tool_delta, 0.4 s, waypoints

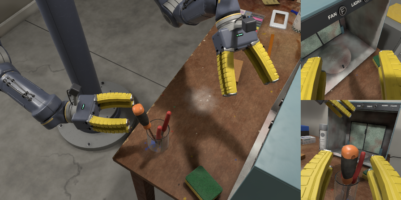R -82 642 411, 99 -9 -10, -10 -2 -99, 61. L 222 538 408, 28 53 -80, -94 -1 -33, 89. Camera 819, -3 82 58, 100 4 0

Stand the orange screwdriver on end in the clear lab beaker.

R524500439501500500499 L499500500500500500499
